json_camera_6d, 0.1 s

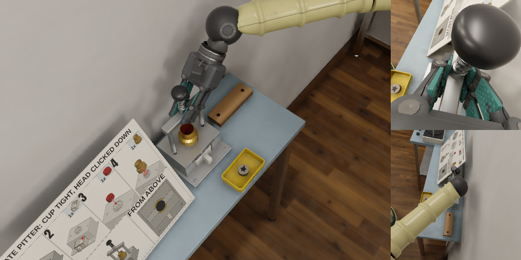R -28 -42 1093, -40 83 38, -74 -54 39, 24. Camera 1118, -9 -50 -86
{"arm": {"position": [-0.028, -0.042, 1.093], "rotation": [-0.532, 0.126, -0.838, -0.745, -0.541, 0.391], "gripper": 0.024}}

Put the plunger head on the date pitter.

{"arm": {"position": [-0.026, -0.041, 1.095], "rotation": [-0.532, 0.125, -0.838, -0.744, -0.541, 0.392], "gripper": 0.000}}
